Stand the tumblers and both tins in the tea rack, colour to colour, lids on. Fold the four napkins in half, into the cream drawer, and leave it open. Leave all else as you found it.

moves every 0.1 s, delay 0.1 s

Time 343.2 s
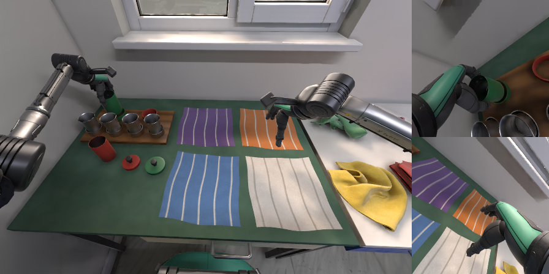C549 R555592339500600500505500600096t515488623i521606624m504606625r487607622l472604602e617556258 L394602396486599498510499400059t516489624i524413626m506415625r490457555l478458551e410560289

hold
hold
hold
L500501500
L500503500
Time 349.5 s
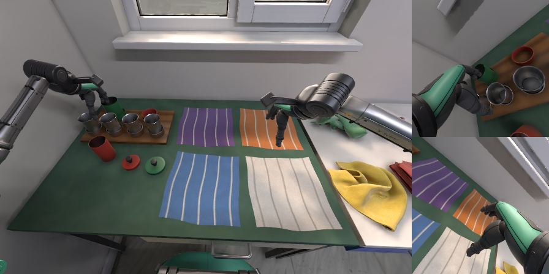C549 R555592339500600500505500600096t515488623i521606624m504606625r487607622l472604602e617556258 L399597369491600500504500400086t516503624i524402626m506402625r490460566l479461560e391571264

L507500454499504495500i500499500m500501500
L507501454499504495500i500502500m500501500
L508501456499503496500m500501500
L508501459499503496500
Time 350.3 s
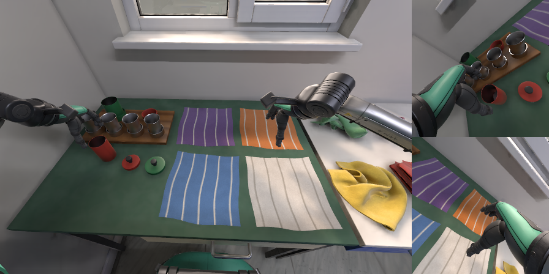C549 R555592339500600500505500600096t515488623i521606624m504606625r487607622l472604602e617556258 L404600341500600500497500400084t516503624i524404626m506403625r490460566l479461560e380568237

L499510498
L498506499
L499502499
hold
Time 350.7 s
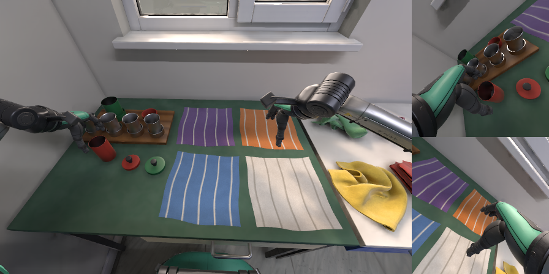C549 R555592339500600500505500600096t515488623i521606624m504606625r487607622l472604602e617556258 L403603340500600500496500400084t516503624i524404626m506403625r490460566l479461560e381569236

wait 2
L500504501
L500509501
L500514501
L499516501
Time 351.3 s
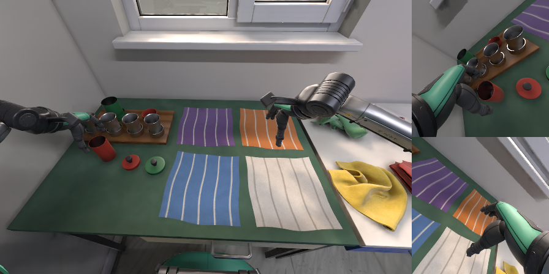C549 R555592339500600500505500600096t515488623i521606624m504606625r487607622l472604602e617556258 L403605341500600500496500400084t516503624i524404626m506403625r490460566l479461560e381569236

L499516501
L499515501
L499513500
L500509500
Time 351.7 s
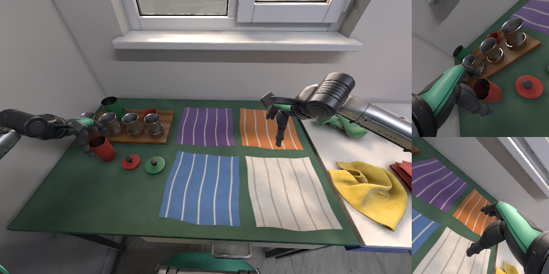C549 R555592339500600500505500600096t515488623i521606624m504606625r487607622l472604602e617556258 L403611341500600499496499400084t516503624i524404626m506403625r490460566l479461560e382571235

L500505500
hold
hold
hold
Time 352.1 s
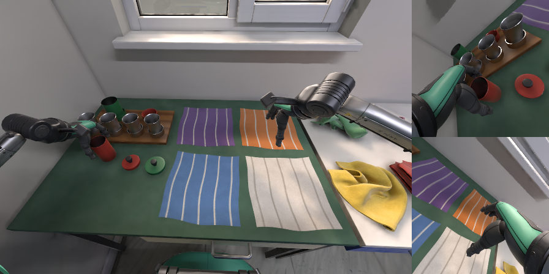C549 R555592339500600500505500600096t515488623i521606624m504606625r487607622l472604602e617556258 L403614341500600500496500400084t516503624i524404626m506403625r490460566l479461560e382572235

Lt499494500i500505500m500505500
Lt499488500i500510500m500511500
Lt500488500i500511500m500512500
Lt500488500i500511500m500512500
Lt500489500i500511500m500512500
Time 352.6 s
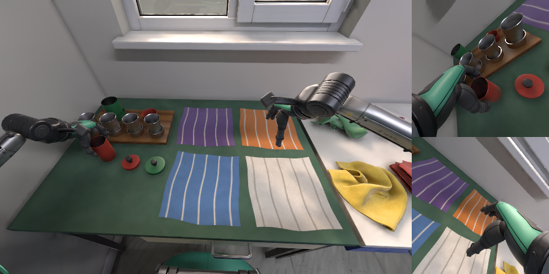C549 R555592339500600500505500600096t515488623i521606624m504606625r487607622l472604602e617556258 L403614341500600500496500400061t515491624i524415626m506415625r490460566l479461560e382572235

Lt500490500i500512500m500512500
Lt500496500i500501500m500501500
Lt501484498i499504499m500504498r500500498l500499498
Lt502472494i498509498m500509496r500500497l501500497
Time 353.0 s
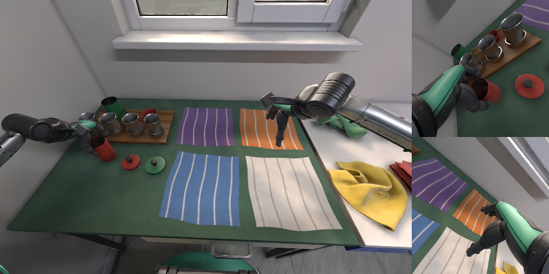C549 R555592339500600500505500600096t515488623i521606624m504606625r487607622l472604602e617556258 L403614341500600500496500400052t515487625i524419626m506420626r490460566l479461559e382572235

Lt503472494i498513498m500513496r500500497l501499497
Lt503471493i498517497m500517496r500500497l501499497
Lt502472494r500500497
Lr500500497l500500498
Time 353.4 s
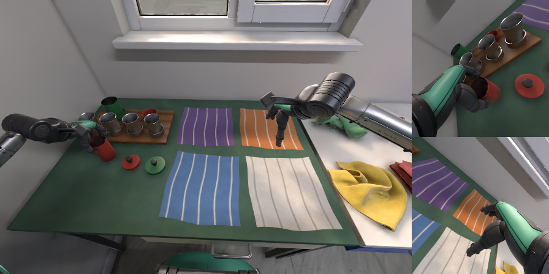C549 R555592339500600500505500600096t515488623i521606624m504606625r487607622l472604602e617556258 L403614341500600500496500400050t515485624i524420625m506421625r490460562l479460555e383572235

Lt502471493m500515496r500500497l500500498
hold
L500498500t502470493r500499497l500499498
L501493499
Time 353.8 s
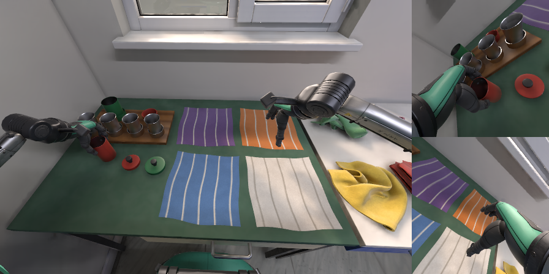C549 R555592339500600500505500600096t515488623i521606624m504606625r487607622l472604602e617556258 L403614341500600500496500400050t515486624i524420625m506421625r490460558l479460553e383572235

L501486499
L502477499r499499499l500499499
L502469500
L504462502
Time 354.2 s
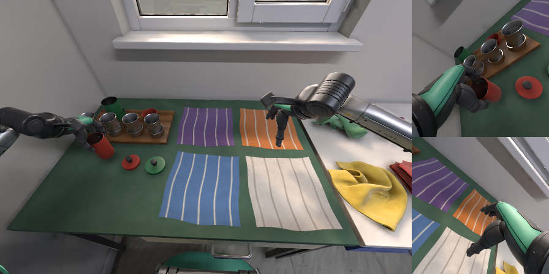C549 R555592339500600500505500600096t515488623i521606624m504606625r487607622l472604602e617556258 L403605341500600500496500400050t515486624i524420625m506421625r490459557l478458551e381569236

L507459507r500498499
L511458517
L516462527
L519472536
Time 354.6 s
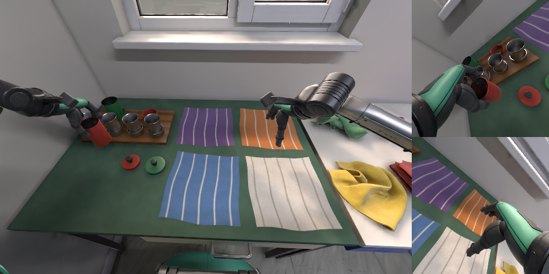C549 R555592339500600500505500600096t515488623i521606624m504606625r487607622l472604602e617556258 L407590347500600500496500400050t515486624i524420625m506421625r490457556l478458551e380564246

L521482540
L522490542
L522494542
L523499543
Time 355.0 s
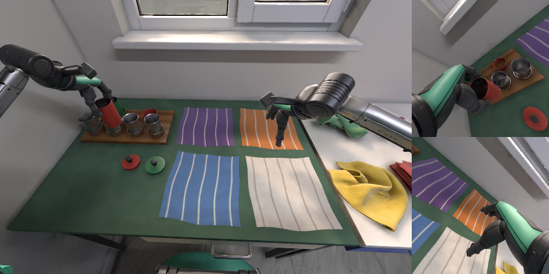C549 R555592339500600500505500600096t515488623i521606624m504606625r487607622l472604602e617556258 L415585361500600499496499400050t515486624i524420625m506421625r490457556l478458551e386566260

L524501544
L526502545
L526502545
L525506543
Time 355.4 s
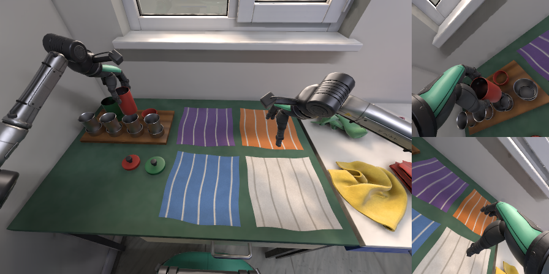C549 R555592339500600500505500600096t515488623i521606624m504606625r487607622l472604602e617556258 L425585379500600498496498400050t515486624i524420625m506421625r490457556l478458551e399566277

L523511539
L517522529
L510530519
L504533508
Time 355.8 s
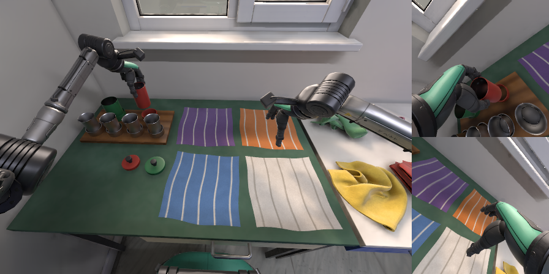C549 R554592339500600500505500600096t515488623i521606624m504606625r487607622l472604602e617556258 L433591393500600498496498400050t515486624i524420625m506421625r490457556l478458551e412563289

L502528502
L501520500
L501513500
L501506500
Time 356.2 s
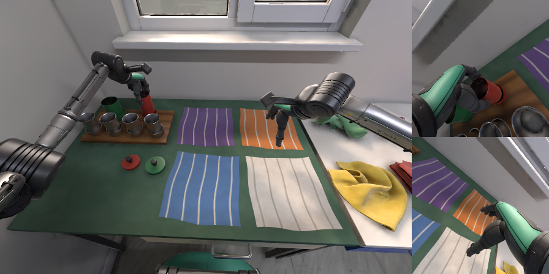C549 R555592339500600500505500600096t515488623i521606624m504606625r487607622l472604602e617556258 L434601394500600500496499400050t515486624i524420625m506421625r490457556l478458551e415567289

L500503499
hold
hold
hold
L500501500
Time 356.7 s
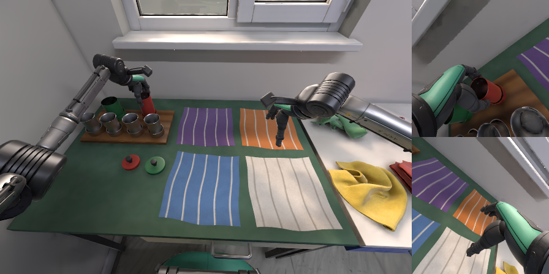C549 R555592339500600500505500600096t515488623i521606624m504606625r487607622l472604602e617556258 L434602394500600500496500400050t515486624i524420625m506421625r490457556l478458551e415567289

L499503501
L498505501
L499505501
L500505501
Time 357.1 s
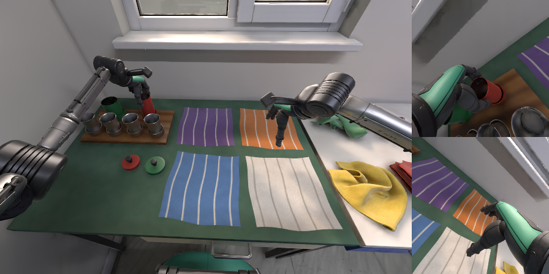C549 R555592339500600500505500600096t515488623i521606624m504606625r487607622l472604602e617556258 L433604395500600500496500400050t515486624i524420625m506421625r490457556l478458551e415567289

L501505500
L500505500
L500505500
L500505500
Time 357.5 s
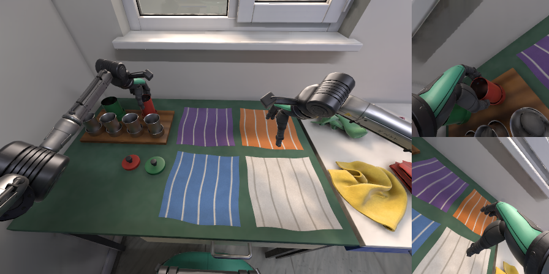C549 R555592339500600500505500600096t515488623i521606624m504606625r487607622l472604602e617556258 L433606395500600500496499400050t515486624i524420625m506421625r490457556l478458551e416568289

L500505499
L500505499
L499505500
L499505500
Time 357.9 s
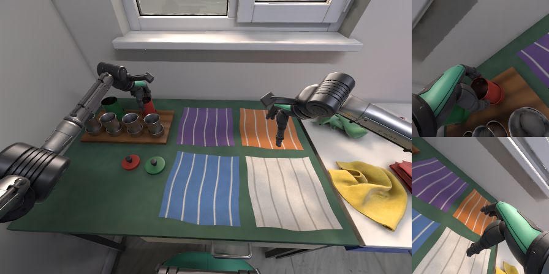C549 R555592339500600500505500600096t515488623i521606624m504606625r487607622l472604602e617556258 L434608395500600500496500400050t515486624i524420625m506421625r490457556l478458551e416569288

L500506500
L501506499
L501506499
L500499500
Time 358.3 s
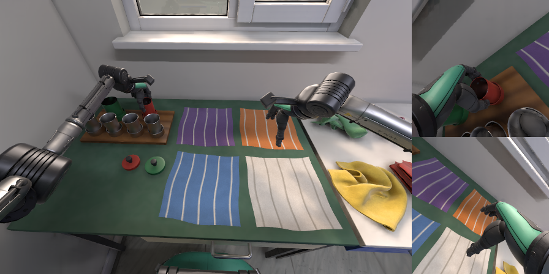C549 R555592339500600500505500600096t515488623i521606624m504606625r487607622l472604602e617556258 L434610395500600500496500400050t515486624i524420625m506421625r490457556l478458551e417569288

hold
L500500500
L500500499
hold
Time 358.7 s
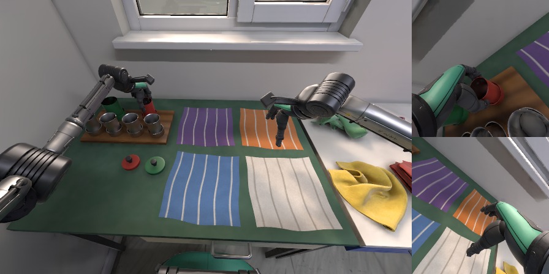C549 R555592339500600500505500600096t515488623i521606624m504606625r487607622l472604602e617556258 L434610395500600500496500400050t515486624i524420625m506421625r490457556l478458551e417569288

hold
Lt502480497i499510499m500510498
Lt500495500i500502500m500502500
Lt500501500i500499500m500499500
Lt500501500i500499500m500499500
Lt500501500i500498500m500498500
Lt500502500i500498500m500498500
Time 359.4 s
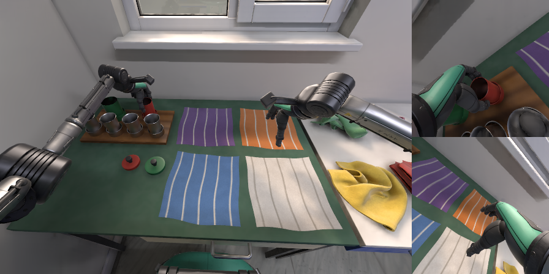C549 R555592339500600500505500600096t515488623i521606624m504606625r487607622l472604602e617556258 L434610395500600500496500400054t515488625i524418625m506419625r490457556l478458551e416569288

Lt500507500i499493500m500493500r500501502l500501501
Lt500511500i499489500m500489500r500503503l500500503
Lt500511500i500489500m500489500r500501505l500501503
Li500495500m500494500r500501503l501502506
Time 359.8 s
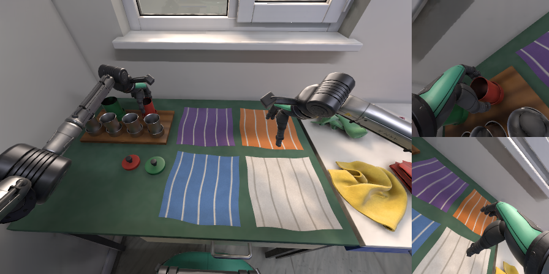C549 R555592339500600500505500600096t515488623i521606624m504606625r487607622l472604602e617556258 L434610395500600500496500400068t515495625i524411625m506412626r490458558l478459552e416569288

Lt501502500r500500502
Lr500500502
Lr500500502l500500502
Lr500500502
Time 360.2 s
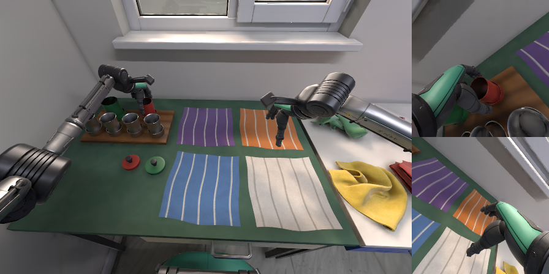C549 R555592339500600500505500600096t515488623i521606624m504606625r487607622l472604602e617556258 L434610395500600500496500400080t515501625i524405625m506406626r490459562l479461558e416569288

Lr500500502
Lr500500502
Lr500500502
hold
L500496499r500501501
L499490499
L499482499
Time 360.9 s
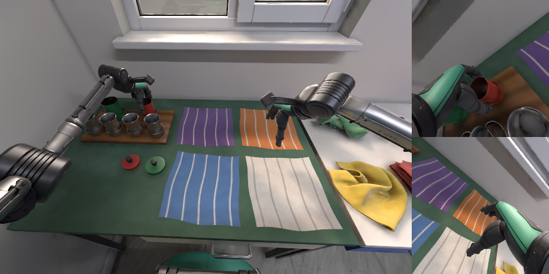C549 R555592339500600500505500600096t515488623i521606624m504606625r487607622l472604602e617556258 L434609395500600500496500400080t515501625i524405625m506406626r490460566l478461559e416569288

L499476500
L500475501
L500477501
L501485500
